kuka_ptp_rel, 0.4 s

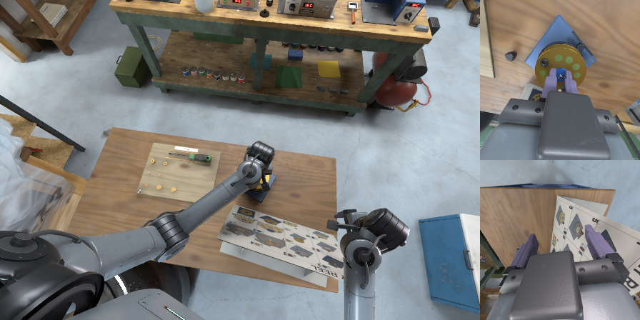R joints 1 16 -19 113 40 -114 40, 401 -245 198, 0 0 -100, -86 -52 0, 94. L joints 12 -4 -23 79 21 -92 31, 476 94 94, 0 0 -100, 49 -87 0, 17. Torso joints 654. Base. Camera 210 27 912, 33 18 -93, 47 -88 0

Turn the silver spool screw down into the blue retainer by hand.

L: PTP_REL {A1 1.80, A2 -1.57, A3 -2.59, A4 -2.88, A5 20.91, A6 0.76, A7 25.78}
